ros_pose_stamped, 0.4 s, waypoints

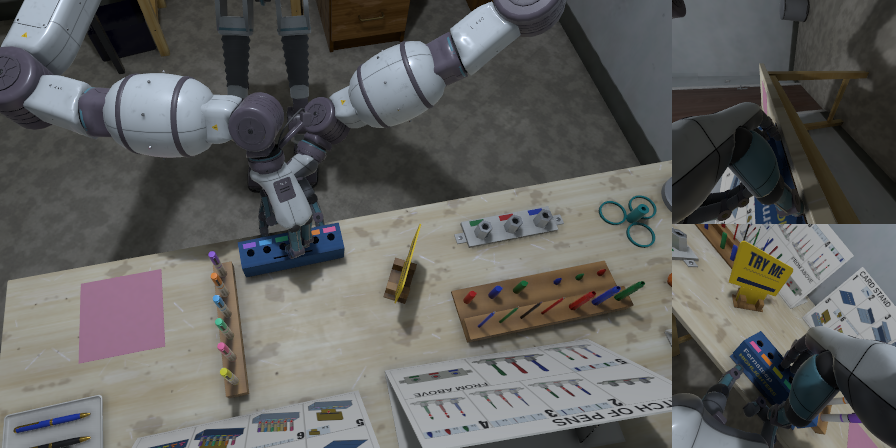R 701 114 85, -2 -16 -99, 89 45 -9, 70, tips 21 13 153, 30 102 154, 6 103 154. L 677 116 13, 81 16 -57, -20 98 0, 72, tips 20 7 153, 21 -117 155, 8 -54 93. Base. Camera 1138 203 987, -44 1 -90, 1 100 1
right_pose: {position: {x: 0.7015, y: 0.1136, z: 0.0851}, orientation: {x: 0.517, y: 0.852, z: -0.075, w: 0.033}}
right_gripper: {position: 0.0697}
right_thumb: {thumb_x: 0.0212, thumb_y: 0.0126, thumb_z: 0.1532}
right_index: {index_x: 0.0299, index_y: 0.1020, index_z: 0.1542}
right_middle: {middle_x: 0.0058, middle_y: 0.1033, middle_z: 0.1543}
left_pose: {position: {x: 0.6774, y: 0.1156, z: 0.0129}, orientation: {x: -0.089, y: 0.882, z: 0.044, w: 0.461}}
left_gripper: {position: 0.0719}
left_thumb: {thumb_x: 0.0202, thumb_y: 0.0066, thumb_z: 0.1525}
left_index: {index_x: 0.0207, index_y: -0.1173, index_z: 0.1545}
left_middle: {middle_x: 0.0081, middle_y: -0.0541, middle_z: 0.0931}
base: {forward: 0.0000, left: 0.0000, turn_left: 0.000}

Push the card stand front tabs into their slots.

right_pose: {position: {x: 0.7000, y: 0.1130, z: 0.0762}, orientation: {x: 0.514, y: 0.853, z: -0.088, w: 0.027}}
right_gripper: {position: 0.0689}
right_thumb: {thumb_x: 0.0214, thumb_y: 0.0127, thumb_z: 0.1532}
right_index: {index_x: 0.0308, index_y: 0.1007, index_z: 0.1549}
right_middle: {middle_x: 0.0059, middle_y: 0.1031, middle_z: 0.1543}
left_pose: {position: {x: 0.6789, y: 0.1155, z: 0.0098}, orientation: {x: -0.089, y: 0.883, z: 0.043, w: 0.460}}
left_gripper: {position: 0.0580}
left_thumb: {thumb_x: 0.0213, thumb_y: -0.0065, thumb_z: 0.1539}
left_index: {index_x: 0.0217, index_y: -0.1070, index_z: 0.1554}
left_middle: {middle_x: 0.0080, middle_y: -0.0541, middle_z: 0.0924}
base: {forward: 0.0001, left: -0.0001, turn_left: 0.000}
